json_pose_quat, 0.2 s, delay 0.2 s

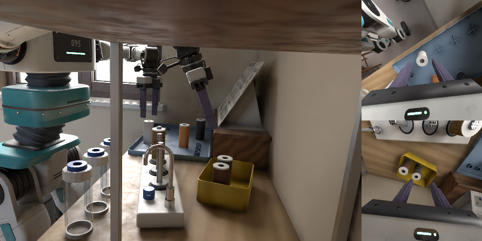R 614 -23 208, 37 10 -93, -25 97 0, 60. L 292 316 143, 0 -1 -100, 30 95 -1, 70. Base. Camera 707 -806 381, -23 95 -21, 97 24 5
{"right": {"position": [0.614, -0.023, 0.208], "rotation": [0.191, -0.124, 0.973, 0.025], "gripper": 0.060}, "left": {"position": [0.292, 0.316, 0.143], "rotation": [0.000, 0.152, 0.988, -0.003], "gripper": 0.070}, "base": [0.000, 0.000, 0.000]}

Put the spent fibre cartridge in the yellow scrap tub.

{"right": {"position": [0.530, 0.000, 0.211], "rotation": [0.188, -0.124, 0.974, 0.026]}}
